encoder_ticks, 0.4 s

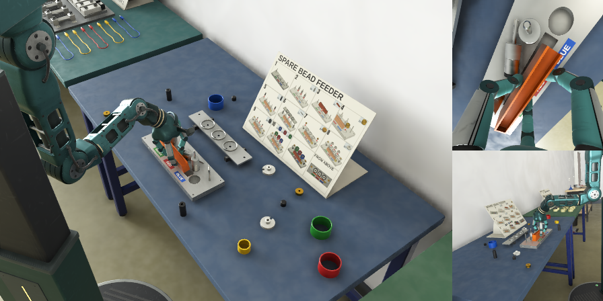R joints 13 -6 101 -27 -54 -149, 408 -134 52, 6 -15 -99, -79 60 -14, 41, tips 0 -17 155, 31 18 153, -30 17 153. Torso joints 812. Base. Camera -550 -649 1078, 69 24 -69, 32 -95 -1
2191,1981,3194,1744,1438,352,41,0,-17,155,31,18,153,-30,17,153,812,0,0,2048

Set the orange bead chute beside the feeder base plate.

2220,2043,3146,1823,1359,279,26,0,13,137,22,12,150,-20,12,151,812,0,0,2048
